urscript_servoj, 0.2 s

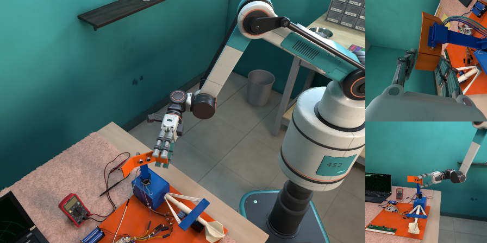R joints 100 63 159 79 84 2, 163 -672 1036, 94 -27 -19, -18 7 -98, 58. Torso joints 250. Camera 826 -641 1835, -72 4 -69, 6 100 0
servoj([1.7431, 1.1069, 2.7753, 1.3786, 1.4661, 0.0349])
rq_move(133)
set_torso([0.250])

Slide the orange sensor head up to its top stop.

servoj([1.7429, 1.1114, 2.7771, 1.3789, 1.4656, 0.0331])
set_torso([0.243])
